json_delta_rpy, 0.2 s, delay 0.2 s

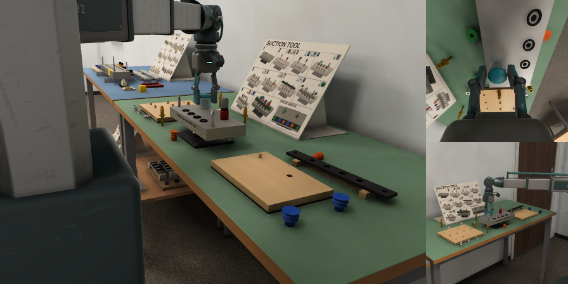R 554 -535 902, 0 0 -100, -2 100 0, 43. Base. Camera -391 -135 1109, 86 -39 -32, -41 -91 2

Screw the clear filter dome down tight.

{"arm": {"rotation": {"roll": -0.1, "pitch": 0.0, "yaw": 23.3}}}
